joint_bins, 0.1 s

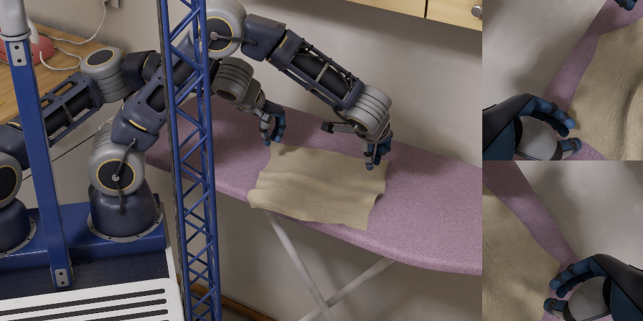R joints 96 32 -14 94 54 56 -104, 157 -668 949, 0 0 -100, 82 -57 0, 10, tips 13 28 104, 20 51 106, 5 51 106, -8 34 55. L joints -43 78 99 88 -115 92 77, 295 -479 949, 0 0 -100, -60 80 0, 11, tips 13 -28 104, 20 -51 105, 5 -51 105, -8 -34 55. Torso joints 462. Camera -1206 -165 1906, 82 -13 -55, -18 -98 -3

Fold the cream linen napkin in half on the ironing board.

123 132 131 124 129 126 132 33 128 128 128 128 128 128 128 128 128 128 128 128 125 128 125 117 127 129 132 35 128 128 128 128 128 128 128 128 128 128 128 128 128
